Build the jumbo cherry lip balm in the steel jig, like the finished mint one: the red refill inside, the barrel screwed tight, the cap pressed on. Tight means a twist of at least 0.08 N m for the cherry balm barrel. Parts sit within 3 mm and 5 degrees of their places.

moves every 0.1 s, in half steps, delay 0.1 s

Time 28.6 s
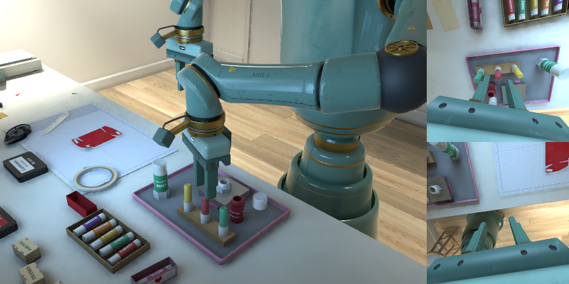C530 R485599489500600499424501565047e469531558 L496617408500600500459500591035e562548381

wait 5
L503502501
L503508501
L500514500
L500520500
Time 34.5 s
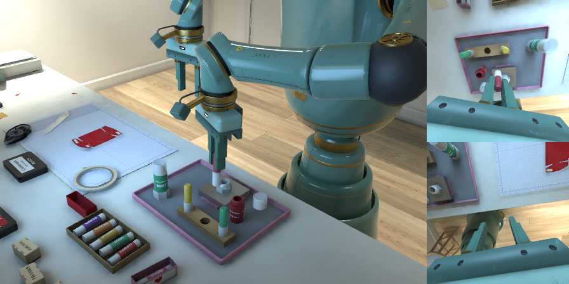C530 R485599489501600499424501565047e469531558 L502612424500600499458500591015e560546382

L513500534
L511502530
L510506524
L507510517
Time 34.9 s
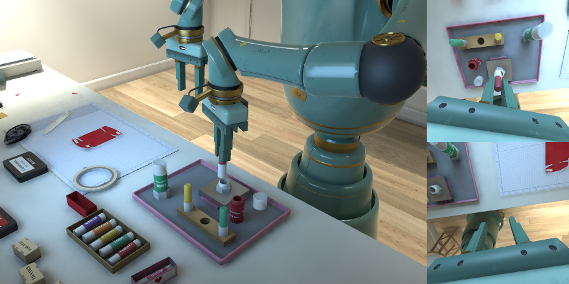C530 R485599489501600499424501565047e469531558 L505612431499600500458500591015e558546383

L504512509
L502510504
L500506500
L500502500
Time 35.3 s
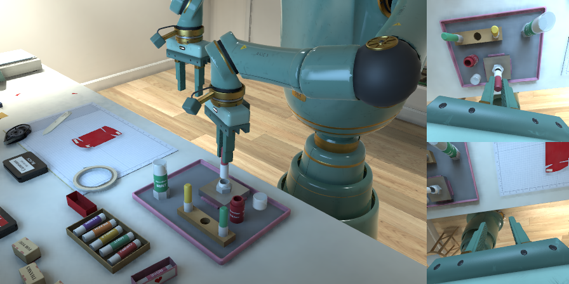C530 R485599489501600499424501565047e469531558 L506615434499600500458500591015e557547384

hold
hold
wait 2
L500502500
hold
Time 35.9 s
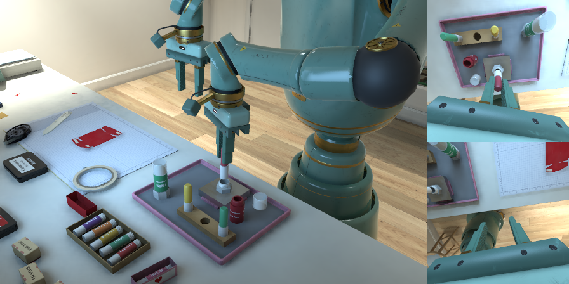C530 R485599489500600499424501565047e469531558 L506615434499600500458500591015e557548384

L503504501
L503504501
L503506501
L500506500
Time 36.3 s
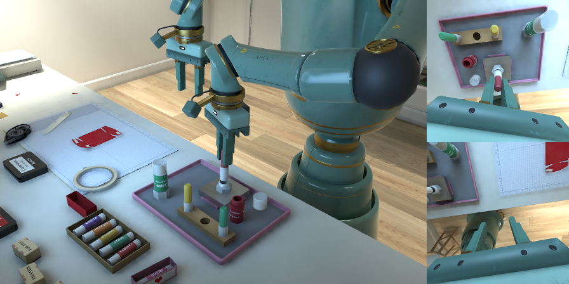C530 R485599489500600499424501565047e469531558 L506617434499600500458500591015e557549384

L500506500
L500506500
L502508499
L503508501
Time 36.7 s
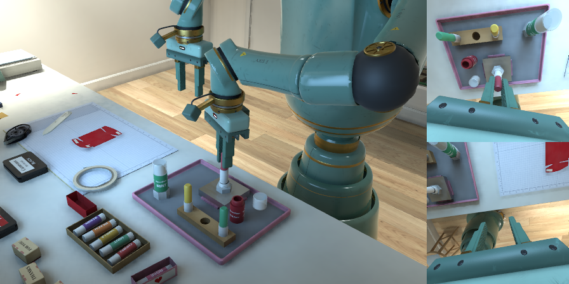C530 R485599489500600499424501565047e469531558 L506618433499600500458500591015e557550384

L501508502
L500510500
L502510499
L502508499
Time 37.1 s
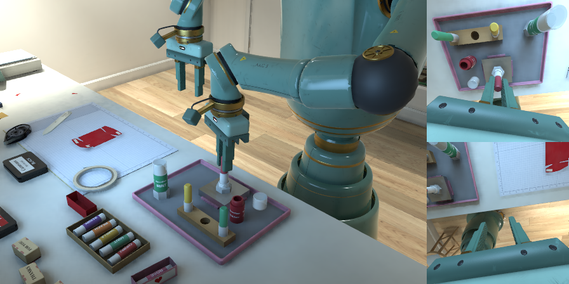C530 R485599489501600499424501565047e469531558 L506620434499600500458500591015e557551384

L500508500
L501510502
L501510502
L500508500
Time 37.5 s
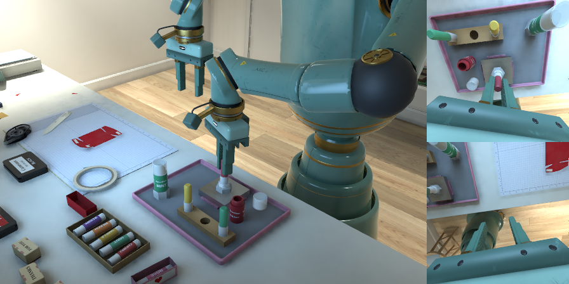C530 R485599489500600499424501565047e469531558 L506623434499600500458500591015e558552385

L500506500
L503506501
L503508501
L500498500
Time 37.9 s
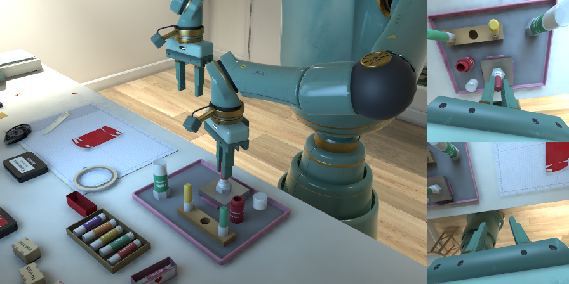C530 R485598489500600499424501565047e469531558 L506624434499600500458500591015e558553385

L500498500
hold
hold
hold
hold
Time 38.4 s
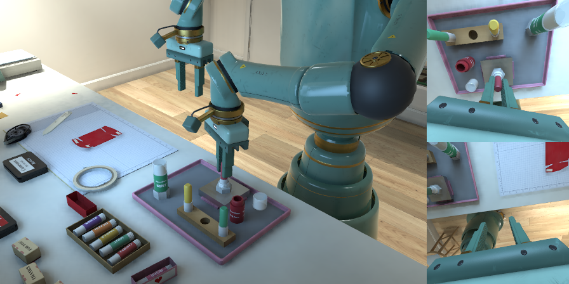C530 R485599489500600499424501565047e469531558 L506624434499600500458500591015e558553385

L503500501
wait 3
L500502500
hold
L500504500
hold
L500500500
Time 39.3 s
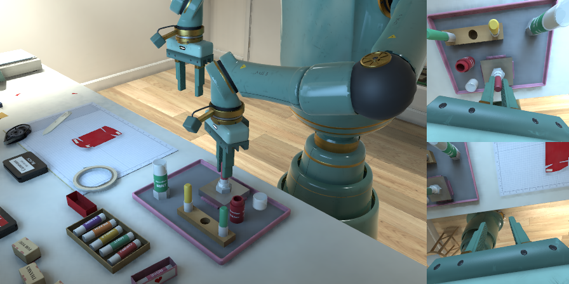C530 R485599489500600499424501565047e469531558 L506624434499600500458500591015e558553385

hold
hold
L503500501
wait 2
L500500500500500500533
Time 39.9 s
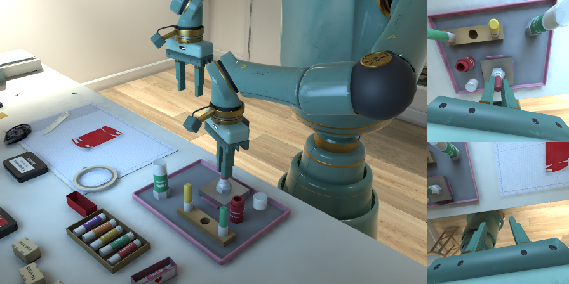C530 R485599489501600499424501565047e469531558 L506624434499600500458500591015e558553385

hold
hold
hold
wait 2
L503496501
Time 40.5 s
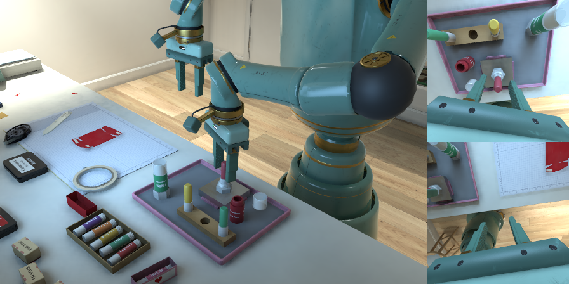C530 R485599489500600499424501565047e469531558 L506624434499600500458500591048e558553385

L503492501
L500488500
L500484500
L500480500499496498500
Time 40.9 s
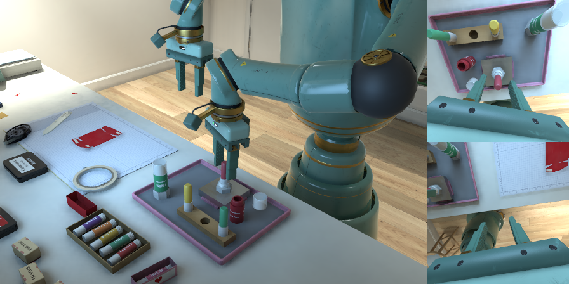C530 R485599489500600499424501565047e469531558 L506622434499600500458500591048e558552385

L500476500499490498500
L501470497500484500500
L502470495500476500500
L505472487500472500500
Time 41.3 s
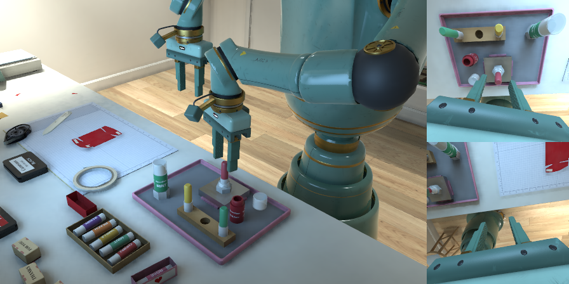C530 R485599489500600499424501565047e469531558 L506616433500600499448500585048e557548384

L508476479500470500500
L511484469500468500500
L511494465500468500500
L512498462500468500500
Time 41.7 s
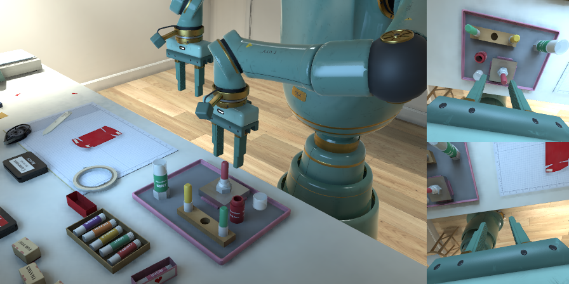C530 R485599489501600499424501565047e469531558 L508613428500600499431500572048e560545381

L512500462500466500500
L512500462500466500500
L513502464500468500500
L512506467500468500500
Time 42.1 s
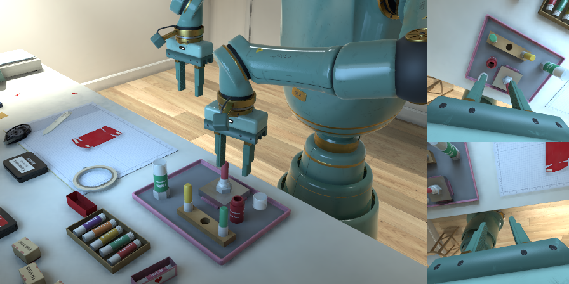C530 R485599489501600499424501565047e469531558 L511613420500600500415500553048e567543378

L510514472499468498500
L507522482499472498500
L504526489500474500500
L502526495500476500500
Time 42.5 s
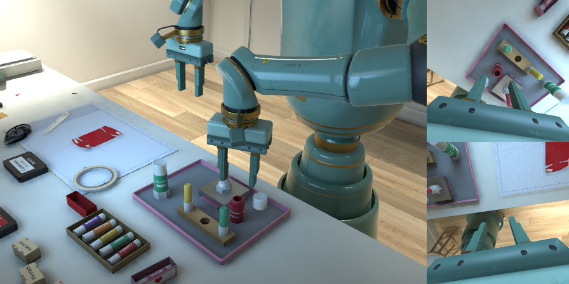C530 R485599489501600499424501565047e469531558 L512617414501600500405501532048e571544376

L502524499500480500500
L501522502500486500500
L501516502
L500510500498498501500
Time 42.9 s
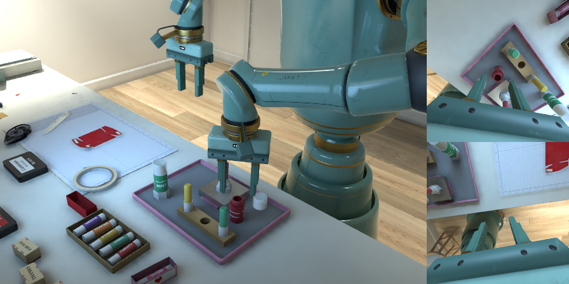C530 R485599489500600499424501565047e469531558 L513622414501600500402501519048e571547377

L500506500
hold
hold
hold
L501504502
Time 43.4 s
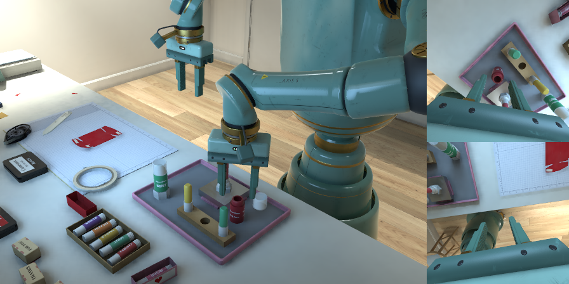C530 R485599489500600499424501565047e469531558 L513623414501600499402501519048e570547377

L501510502
L503516501501500502500
L502520499
L503524501
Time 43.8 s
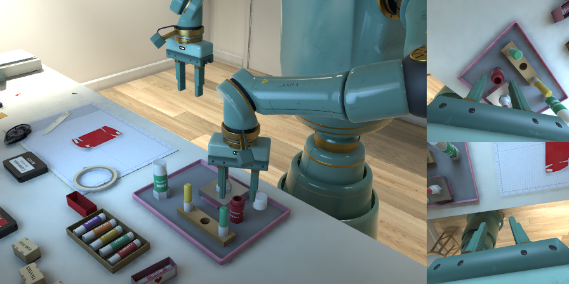C530 R485599489500600499424501565047e469531558 L513627414500600499402500519048e571549377

L501526502
L500526500
L500524500
L501516502
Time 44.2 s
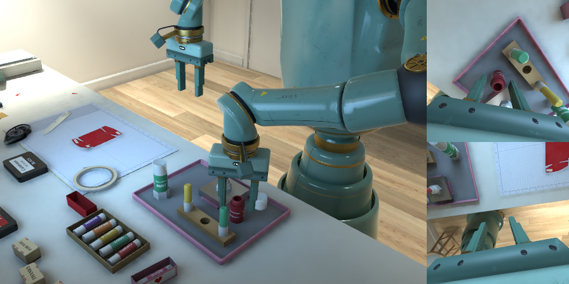C530 R485599489500600499424501565047e469531558 L513632414500600499402500519048e570551378

L503510501501498502500
hold
L500500500500500500500
hold
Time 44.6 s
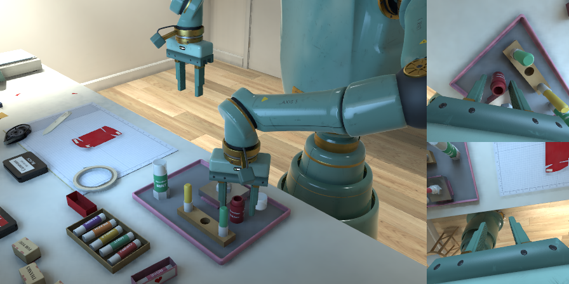C530 R485598489500600499424501565047e469531558 L513634414500600500402500518048e570553378

hold
L501500502500500500494
hold
L501498502500500500494
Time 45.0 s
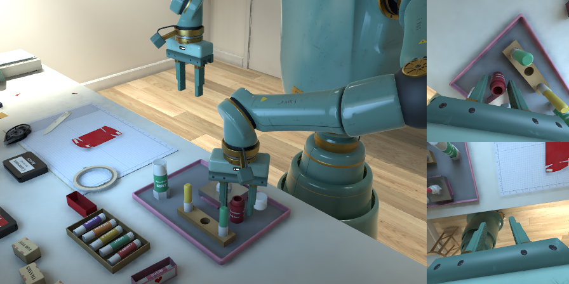C530 R485599489500600499424501565047e469531558 L513634414500600500402500518042e570553379

L500498500
L500498500500500500494
hold
L502500499500500500494
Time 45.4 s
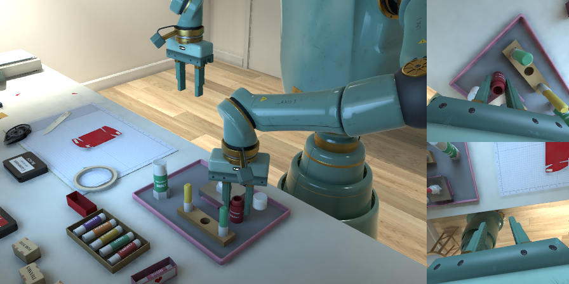C530 R485599489500600499424501565047e469531558 L513634414500600500402500518030e570553379

hold
hold
L501500502
L501500502500500500494
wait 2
L501496502
L501492502
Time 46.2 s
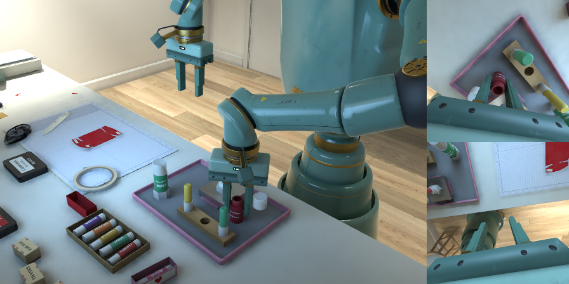C530 R485599489500600499424501565047e469531558 L513634414500600500402500518028e570553379

L500486500
L502482499
L502476499
L500470500
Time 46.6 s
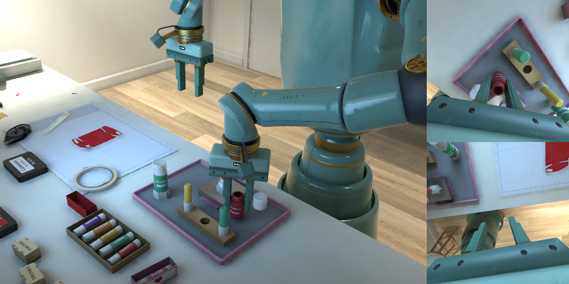C530 R485599489501600499424501565047e469531558 L513631414500600500402500518028e571552378

L500464500
L502464499
L500460500
L500456500
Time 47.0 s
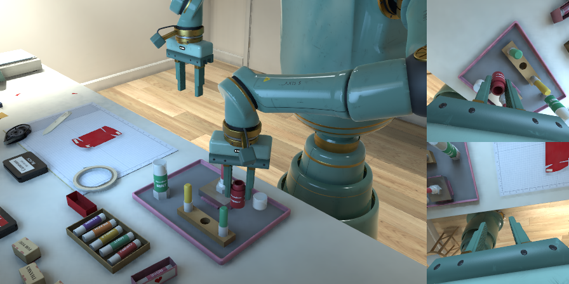C530 R485599489500600499424501565047e469531558 L513622414500600500402500518028e571547376

L501454502
L501454502
L500454509
L496458517
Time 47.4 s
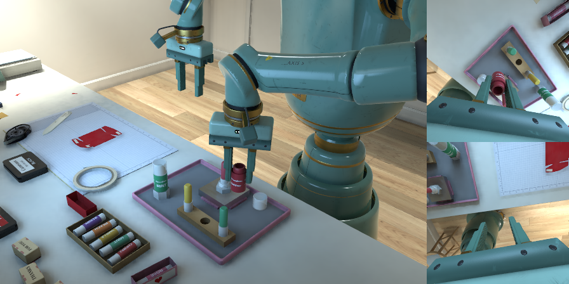C530 R485599489501600499424501565047e469531558 L513613415500600500402500518028e572543376

L491468530
L489480540
L488490542
L488496542
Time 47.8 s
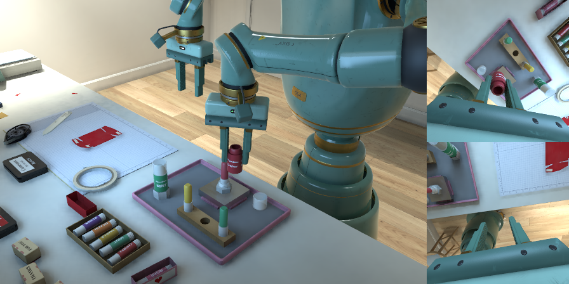C530 R485599489500600499424501565047e469531558 L511607421500600500402500518028e567539377

L488498538
L487500536
L488502533
L491504530
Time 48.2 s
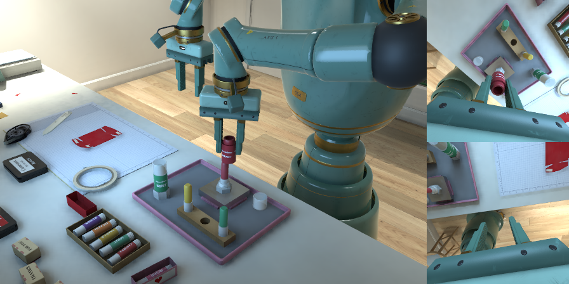C530 R485599489500600499424501565047e469531558 L508607431500600500402500518028e559539381

L495508519
L498512512
L500512504
L501508502
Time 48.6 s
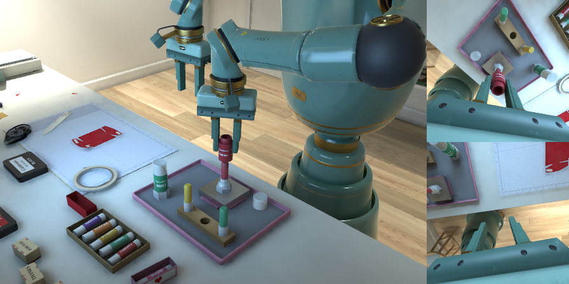C530 R485599489500600499424501565047e469531558 L507610433500600500402500518028e557540383

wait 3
L500500500
hold
L501500502
L501502502
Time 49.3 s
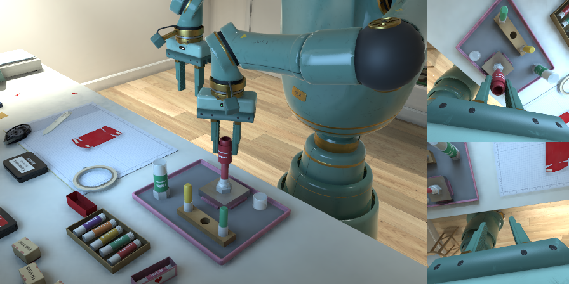C530 R485599489501600499424501565047e469531558 L507610433500600500402500518028e556541383

L501504502
L499506503
L501506502
L501508502
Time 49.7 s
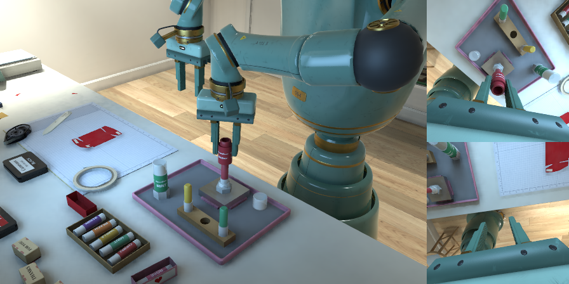C530 R485599489500600499424501565047e469531558 L507612434500600500402500518028e556542383

L501508502
L500510500
L502510499
L502510499
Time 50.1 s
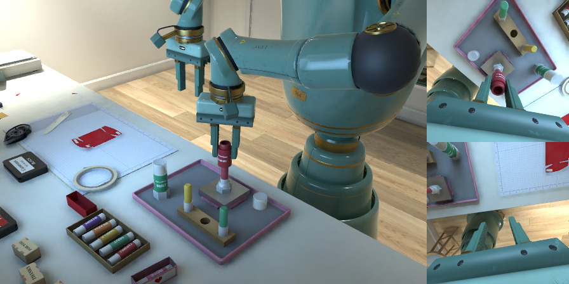C530 R485599489500600499424501565047e469531558 L507614434500600500402500518028e556543384

L502510499
L501510502
L501510502
L502510499
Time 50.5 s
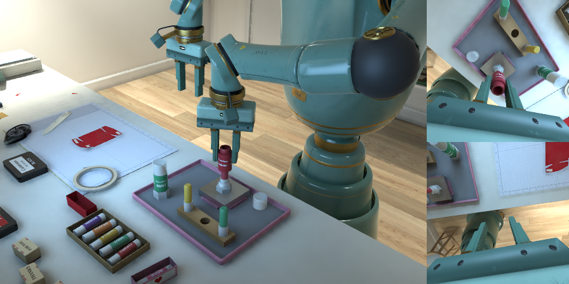C530 R485599489500600499424501565047e469531558 L507616434500600500402500518028e556545384

L502512499
L500512500
L500510500
L500510500
